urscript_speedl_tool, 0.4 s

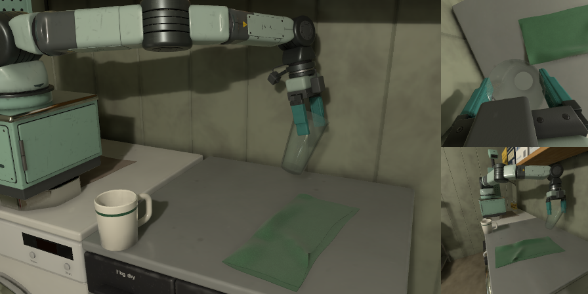R 223 269 983, 21 97 -15, -58 0 -82, 86. Camera 440, 0 31 95, 100 0 0

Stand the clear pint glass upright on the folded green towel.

speedl(in_tool([0.076, 0.128, 0.023, 0.00, 0.00, 0.00]), a=5)
rq_move(38)
